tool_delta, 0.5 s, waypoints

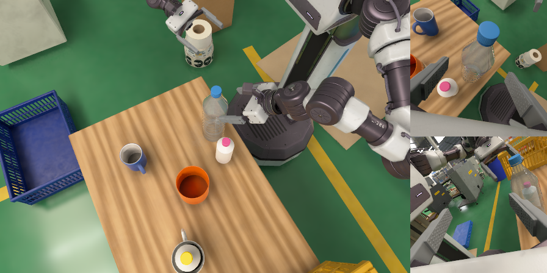R 9 691 635, 72 7 -69, -68 30 -67, 104. L 85 720 404, -61 71 36, 50 0 86, 103. Camera 996, 0 92 38, 100 0 0

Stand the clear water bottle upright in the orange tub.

R500500500500500500500 L501499584500501500500
